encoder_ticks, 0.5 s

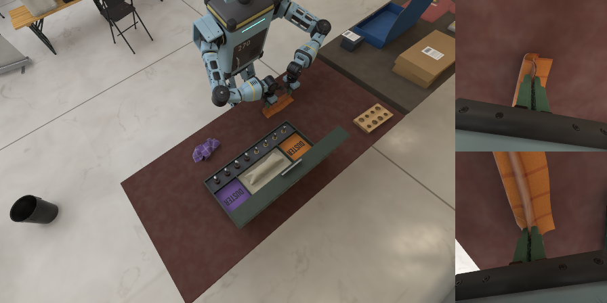R joints 78 29 -90 107 -114 85 -8, 389 -94 863, 0 0 -100, 100 -5 0, 3. L joints 84 28 -96 104 70 -81 -14, 398 89 863, 0 0 -100, 100 -5 0, 4. Torso joints 495. Base. Camera 1022 -785 2036, -41 21 -89, 60 79 -9
2938,2379,1029,3262,748,3017,1954,3,3002,2361,959,3233,2841,1132,1891,4,495,0,0,2048

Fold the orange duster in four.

2894,2384,997,3301,689,2998,2001,4,2959,2374,931,3279,2780,1150,1940,4,495,0,0,2048
